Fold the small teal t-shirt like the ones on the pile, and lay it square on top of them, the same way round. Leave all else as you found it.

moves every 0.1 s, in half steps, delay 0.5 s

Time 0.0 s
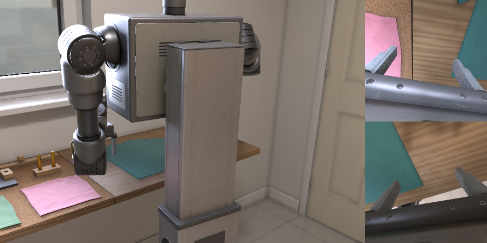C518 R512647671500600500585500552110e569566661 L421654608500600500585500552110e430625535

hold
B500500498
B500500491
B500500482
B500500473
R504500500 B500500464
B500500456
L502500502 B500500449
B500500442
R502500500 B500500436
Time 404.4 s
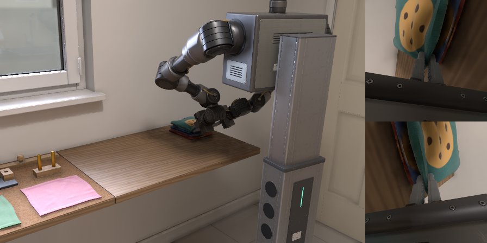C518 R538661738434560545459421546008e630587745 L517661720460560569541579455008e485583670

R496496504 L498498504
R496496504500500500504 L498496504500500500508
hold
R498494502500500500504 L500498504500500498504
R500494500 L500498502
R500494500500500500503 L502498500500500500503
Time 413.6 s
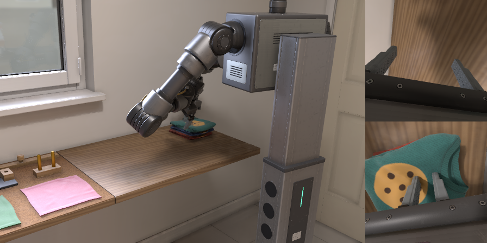C518 R508660745485599493433495574026e565567716 L497632673474581553555558439110e468605582

hold
hold
hold
R502498500e505496512
R502494502
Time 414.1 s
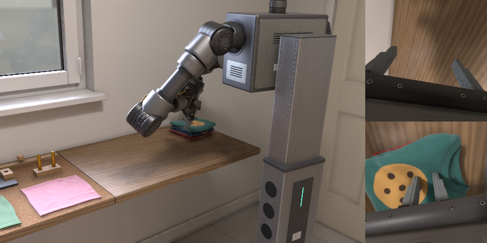C518 R508661745485599493433495574026e565567716 L497632673474581553555558439110e468605582

R502490502
R502486500
R502482500
R502480498
R502482498
R502484498
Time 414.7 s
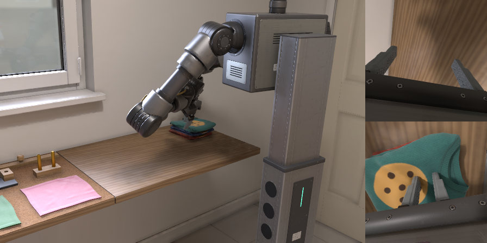C518 R509660745485599493433495574026e566566717 L497632673474581553555558439110e468605582

R502486500
R500486500
R500486502
R500488502
hold
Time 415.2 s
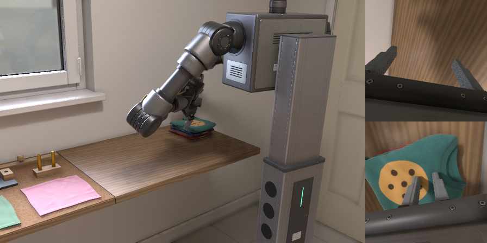C518 R509656745485599493433495574026e570563724 L497632673474581553555558439110e468605582

hold
hold
R502496500500500502506
R504492500
R508486499502500502500
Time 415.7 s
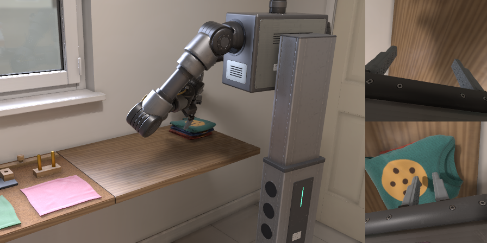C518 R509653745485599493433495574026e571561727 L497632673474581553555558439110e468605582

R508482499502500502507
R512478499502500502500
R516478498502500502506
R522474498502500504500
R526472497502500504507e547482543
R530470497502500504500e547482541
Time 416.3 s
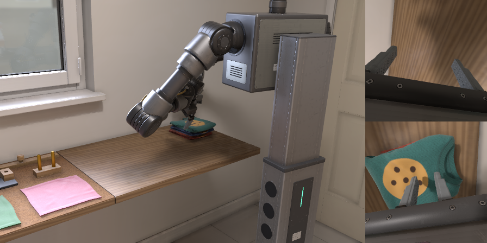C518 R510651745484598494433494574032e575561731 L497632673474581553555558439110e468605582

R534470494502500504508
R539470492502500504500
R545472489504500504509
R553474488504500504500
R559474488502500504508
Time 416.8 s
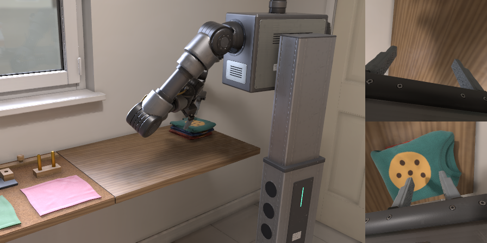C518 R514645745481598496434490574051e584558740 L497632673474581553555558439110e468605582

R565476487502500504500
R571482486504500504508
R575484486504500504500
R579486484502500504508
R580486481502500504500e573488522
